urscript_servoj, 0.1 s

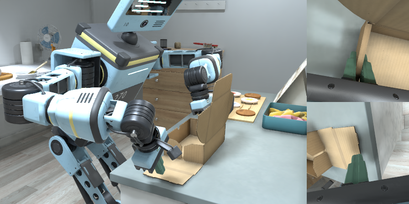R joints 116 80 -88 95 120 -78 13, 467 -414 48, 3 53 -85, -4 -85 -53, 0. L joints 125 10 -95 102 -104 84 -91, 491 -27 39, 29 -2 -96, -6 -100 0, 9. Torso joints 354. Base. Camera 780 -1100 447, -42 87 -27, 90 44 1
servoj([2.0228, 1.4035, -1.5351, 1.6643, 2.0972, -1.3684, 0.2347]) # right
rq_move(255) # right
servoj([2.1775, 0.1831, -1.6650, 1.7752, -1.8181, 1.4663, -1.5832]) # left
rq_move(235) # left
set_torso([0.354])
set_base([0.000, 0.000, 0.0000])

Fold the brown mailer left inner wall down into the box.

servoj([2.0222, 1.4027, -1.5345, 1.6659, 2.0950, -1.3689, 0.2377]) # right
rq_move(254) # right
servoj([2.1706, 0.1830, -1.6712, 1.7748, -1.8254, 1.4586, -1.5834]) # left
rq_move(255) # left
